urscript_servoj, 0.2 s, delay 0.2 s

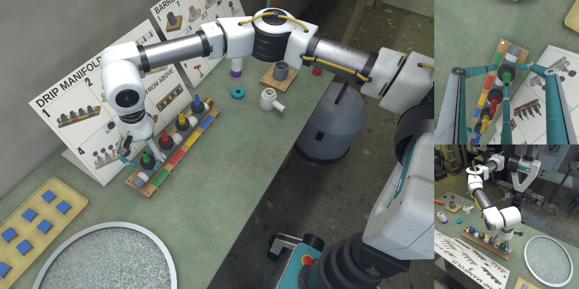R joints 97 4 -91 58 -89 90 -118, 625 106 79, 1 0 -100, 99 -14 1, 48, tips 0 -31 199, 26 15 199, -26 15 200. Torso joints 279. Base. Camera 223 403 827, 29 -49 -82, -85 -52 1
servoj([1.6878, 0.0758, -1.5889, 1.0126, -1.5578, 1.5631, -2.0677])
rq_move(185)
set_thumb([0.000, -0.031, 0.199])
set_index([0.026, 0.015, 0.199])
set_middle([-0.026, 0.015, 0.200])
set_torso([0.279])
set_base([0.000, 0.000, 0.0000])

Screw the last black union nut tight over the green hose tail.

servoj([1.6881, 0.0749, -1.5881, 1.0101, -1.5555, 1.5647, -1.9337])
rq_move(219)
set_thumb([0.000, -0.025, 0.199])
set_index([0.019, 0.011, 0.199])
set_middle([-0.021, 0.012, 0.200])
